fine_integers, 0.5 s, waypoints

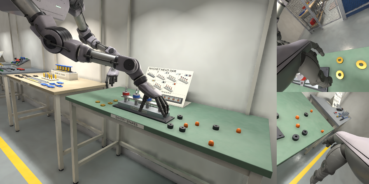R 623 8 984, 0 0 -100, 100 0 0, 96, tips 15 -12 123, 26 105 124, 5 106 125, -16 106 122, -40 102 103. L 230 361 998, 0 0 -100, -17 99 0, 44, tips 15 -5 123, 24 -84 121, 5 -44 74, -11 -40 66, -27 -37 60. Base. Camera 756 -685 1235, -28 93 -23, 95 30 5
62270,828,98359,-22205,-22209,2,9600,1501,-1198,12309,2592,10543,12444,500,10620,12530,-1610,10619,12174,-3972,10202,10318,23019,36096,99822,-2654,31303,9,4417,1504,-479,12279,2404,-8440,12062,500,-4350,7428,-1133,-4039,6616,-2699,-3736,5953,0,0,0

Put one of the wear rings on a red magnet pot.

62269,823,98359,-22215,-22214,1,9600,1500,-1193,12310,2591,10539,12445,500,10616,12531,-1610,10615,12175,-3972,10200,10320,14059,36129,91148,-2641,31310,37,2621,1575,-1882,11147,2376,-7299,11046,500,-4350,7328,-1133,-4039,6516,-2714,-3735,5934,0,4,1
